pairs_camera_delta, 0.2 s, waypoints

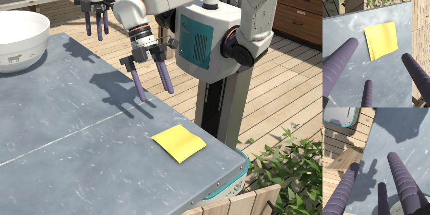R -235 -275 1198, -3 81 58, 30 56 -77, 58. L -3 -45 912, 32 93 17, 56 -5 -82, 87. Camera 613, 3 -81 -58

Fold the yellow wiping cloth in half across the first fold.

R: position x=+0 y=+0 z=+0 | L: position x=+5 y=-27 z=-5 rotation rx=+5.1 ry=-2.9 rz=+3.4 grip=+13
